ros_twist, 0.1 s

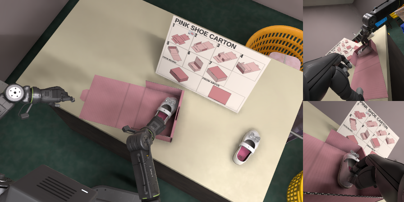R 475 -115 59, 19 -1 -98, 87 -46 18, 0, tips 12 36 103, 19 45 105, 5 46 105, -8 36 47, -18 35 42. L 455 247 152, 14 -35 -93, -34 86 -37, 36, tips 13 -6 94, 13 -72 95, 5 -37 62, -8 -34 56, -18 -33 50. Base. Camera 120 -180 1281, 35 8 -93, 22 -97 0

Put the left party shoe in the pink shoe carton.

right_twist: {linear: {x: 0.000, y: 0.000, z: -0.016}, angular: {x: 0.00, y: 0.00, z: 0.00}}
right_gripper: {position: 0.000}
right_thumb: {thumb_x: 0.000, thumb_y: 0.000, thumb_z: 0.000}
right_index: {index_x: 0.000, index_y: 0.000, index_z: 0.000}
right_middle: {middle_x: -0.004, middle_y: 0.013, middle_z: 0.006}
right_ring: {ring_x: 0.000, ring_y: 0.000, ring_z: 0.000}
right_little: {little_x: 0.000, little_y: 0.000, little_z: 0.000}
left_twist: {linear: {x: 0.000, y: 0.000, z: 0.000}, angular: {x: 0.00, y: 0.00, z: 0.00}}
left_gripper: {position: 0.036}
left_thumb: {thumb_x: 0.000, thumb_y: 0.000, thumb_z: 0.000}
left_index: {index_x: 0.000, index_y: 0.000, index_z: 0.000}
left_middle: {middle_x: 0.000, middle_y: 0.000, middle_z: 0.000}
left_ring: {ring_x: 0.000, ring_y: 0.000, ring_z: 0.000}
left_little: {little_x: 0.000, little_y: 0.000, little_z: 0.000}
cmd_vel: {linear: {x: 0.000, y: 0.000}, angular: {z: 0.00}}
